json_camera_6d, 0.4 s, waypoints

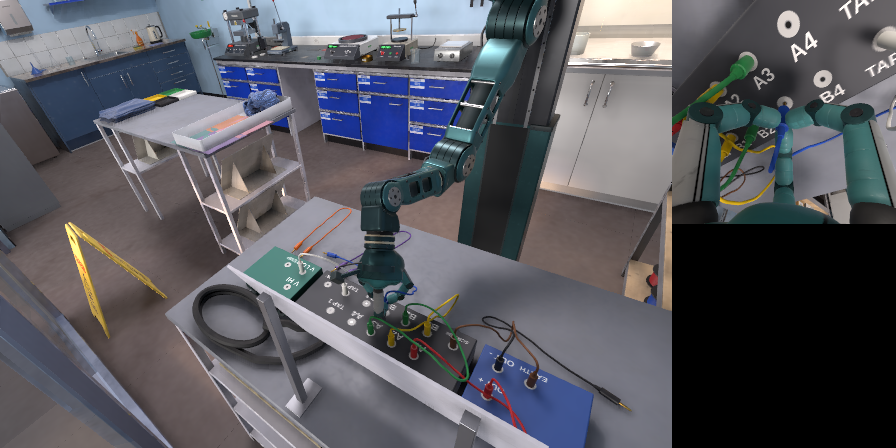R 107 177 743, 16 81 57, 26 -59 76, 8, tips 0 -13 136, 9 5 136, -11 6 136. Base. Camera 1503, -12 -79 -60
{"arm": {"position": [0.107, 0.177, 0.743], "rotation": [-0.953, -0.026, 0.303, 0.259, -0.592, 0.763], "gripper": 0.008, "thumb": [0.000, -0.013, 0.136], "index": [0.009, 0.005, 0.136], "middle": [-0.011, 0.006, 0.136]}, "base": [0.000, 0.000, 0.000]}

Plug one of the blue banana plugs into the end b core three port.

{"arm": {"position": [0.108, 0.183, 0.747], "rotation": [-0.952, -0.025, 0.304, 0.259, -0.592, 0.763], "gripper": 0.000, "thumb": [0.000, 0.000, 0.127], "index": [-0.006, -0.003, 0.123], "middle": [0.006, -0.004, 0.122]}, "base": [0.000, 0.000, 0.000]}
